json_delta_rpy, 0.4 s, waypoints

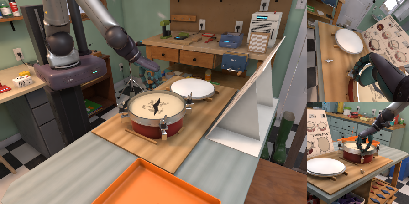R 452 187 113, 0 0 -100, 56 83 0, 10, tips 15 34 124, 24 59 125, 7 57 125, -10 40 59, -21 40 54. Base. Camera 1024 -319 469, -64 58 -50, 69 72 -5

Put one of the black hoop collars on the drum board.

{"arm": {"position": {"x": -0.3, "y": 0.8, "z": 21.1}, "rotation": {"roll": 0.0, "pitch": 0.1, "yaw": 0.0}, "grip": 0.00, "thumb": {"thumb_x": 1.0, "thumb_y": 11.3, "thumb_z": -3.4}, "index": {"index_x": -1.4, "index_y": -7.4, "index_z": -2.2}, "middle": {"middle_x": -0.6, "middle_y": -4.5, "middle_z": -1.8}, "ring": {"ring_x": 0.0, "ring_y": 1.0, "ring_z": -2.3}, "little": {"little_x": -0.1, "little_y": 1.0, "little_z": -2.4}}, "base": {"forward": 0.0, "left": 0.1, "turn_left": 0.0}}
